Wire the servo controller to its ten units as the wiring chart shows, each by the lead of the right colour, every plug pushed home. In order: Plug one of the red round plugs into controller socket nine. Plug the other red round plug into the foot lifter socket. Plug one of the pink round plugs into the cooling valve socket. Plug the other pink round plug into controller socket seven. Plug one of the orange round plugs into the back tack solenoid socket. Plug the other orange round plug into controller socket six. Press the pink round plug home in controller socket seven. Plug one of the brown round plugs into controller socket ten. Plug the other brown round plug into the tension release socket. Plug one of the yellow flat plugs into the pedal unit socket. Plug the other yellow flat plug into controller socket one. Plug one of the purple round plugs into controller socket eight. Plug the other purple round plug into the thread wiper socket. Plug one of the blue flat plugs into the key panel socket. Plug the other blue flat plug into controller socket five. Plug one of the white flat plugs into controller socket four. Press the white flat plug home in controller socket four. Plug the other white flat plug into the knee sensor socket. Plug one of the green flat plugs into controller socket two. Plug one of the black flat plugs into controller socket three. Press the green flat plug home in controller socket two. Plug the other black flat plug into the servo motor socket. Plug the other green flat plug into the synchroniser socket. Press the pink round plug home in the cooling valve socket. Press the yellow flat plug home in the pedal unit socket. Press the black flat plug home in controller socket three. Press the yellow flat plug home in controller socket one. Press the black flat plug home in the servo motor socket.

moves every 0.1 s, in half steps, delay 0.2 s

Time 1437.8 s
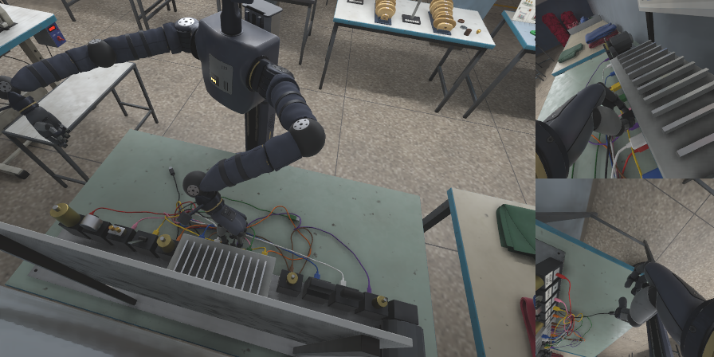C555 R331676406584534458470594515011t518529607i518565608m506543574r490541566l478540559e355635481 L484685317498594467405508529003t519466625i516441625m507455563r490457556l478459551e531613361

hold
L501500501
hold
hold
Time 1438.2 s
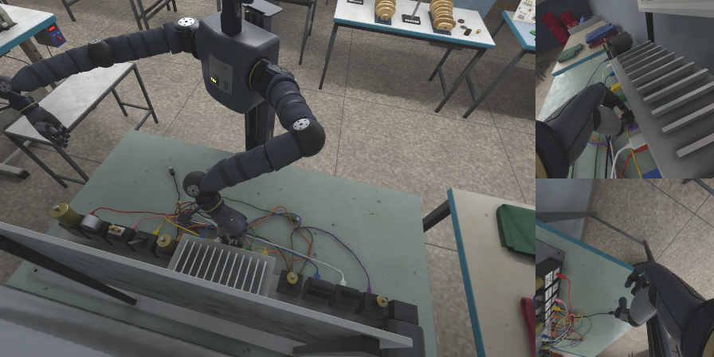C555 R331676406584534458470594515011t518529607i518565608m506543574r490541566l478540559e355635481 L484685317498594467405508529003t518466625i516440626m507455563r490457556l478459551e531613361

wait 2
Lt498491497i502510497
L501500504t500499500i500501500
Lt500501500i500499500
L501500504t499502500i499498500
Lt499503500i499497500
Lt499506499i500493499m500500502r500501502l500500501
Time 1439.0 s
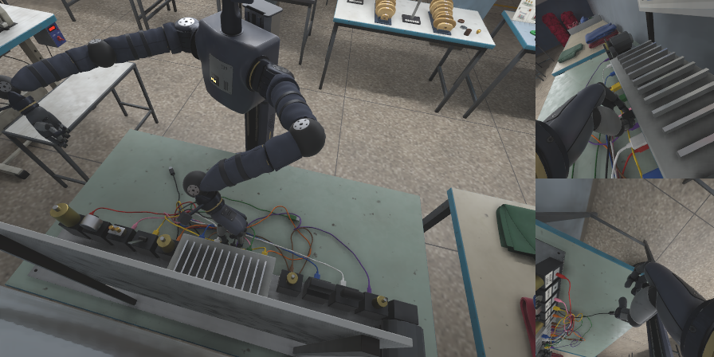C555 R331676406584534458470594515011t518529607i518565608m506543574r490541566l478540559e355635481 L484685318498594467405508529006t519468625i516439626m507455563r490457556l478459551e531613361

L501498499500498500500t498506499i500495499r500502504l501501504
Lt498503500i500497500m499501507r500501503l500501503
Lt498501500m499500506r500501506l501502505
L499500501l500500503
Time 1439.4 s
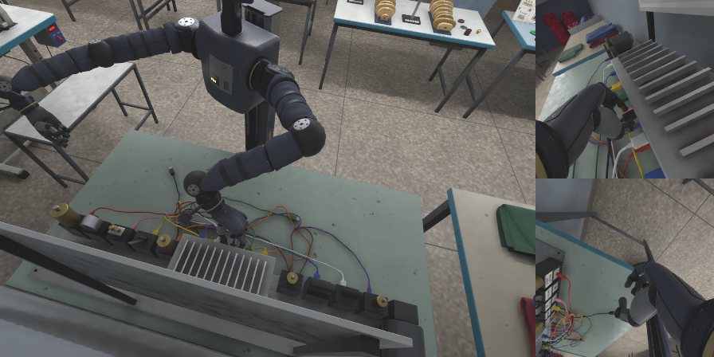C555 R331676406584534458469594515011t518529607i518565608m506543574r490541566l478540559e355635481 L484685318499595467404508528015t517474624i515433625m507455565r490459559l478459553e531613361

Lm500499503r500501505l500500503
Lt499500500r500500502l500500502
L501496501m500500502r500500502
L503492503m500500502l501501502
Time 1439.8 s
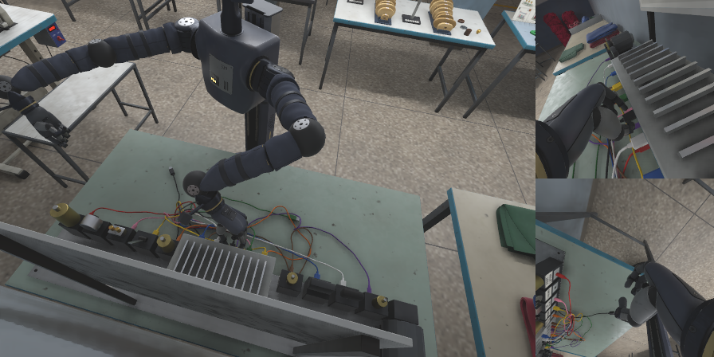C555 R331676406584534458469594515011t518529607i518565608m506543574r490541566l478540559e355635481 L484685318499595467404508528015t516474624i515432626m506456571r490460565l478460557e531613361

L501488504
L500484506m500501501
L501478507m500501501
L503474509
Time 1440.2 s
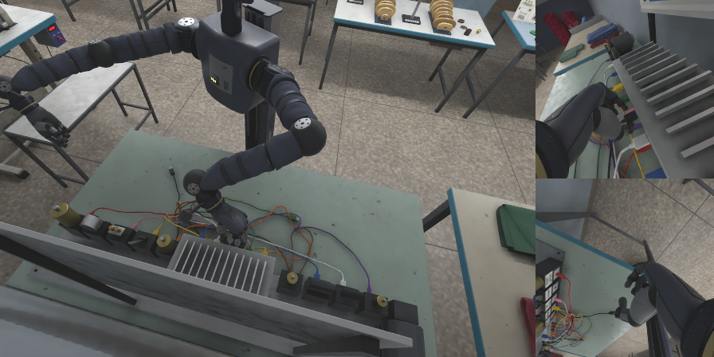C555 R331676406584534458469594515011t518529607i518565608m506543574r490541566l478540559e355635481 L484684319499595467404508528015t515474624i515432626m506456573r490460566l479461560e532612362

L506472511
L510472516
L511474520
L513482524
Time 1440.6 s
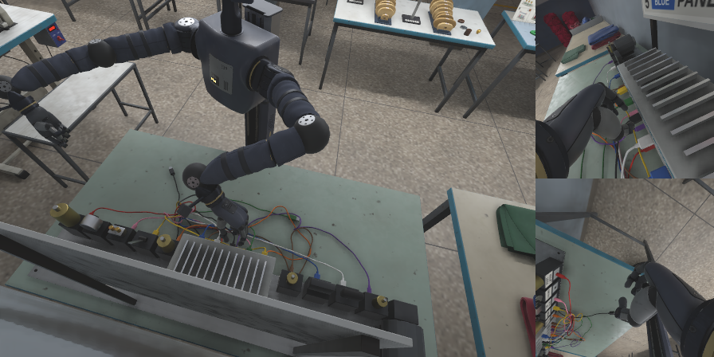C555 R331676406584534458470594515011t518529607i518565608m506543574r490541566l478540559e355635481 L485678321499594467404508528015t515474624i515432626m506457574r490460566l479461560e535610363

L514488523
L511492517
L507496510
hold
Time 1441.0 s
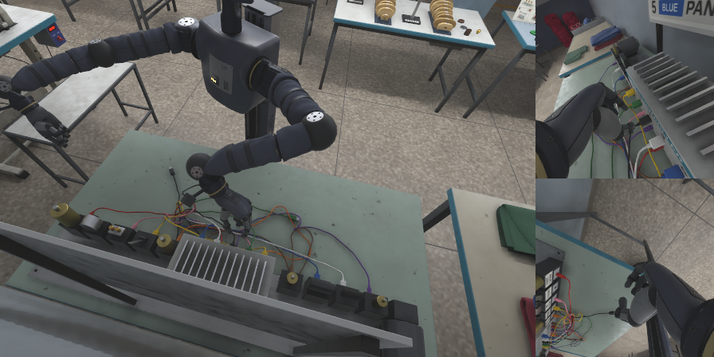C555 R331676406584534458470594515011t518529607i518565608m506543574r490541566l478540559e355635481 L488674325498594467404508528015t515474624i515432626m506457574r490460566l479461560e539610364

hold
hold
Lt500501500i500499500
Lt500508502i499490502
Lt500521502i499477501
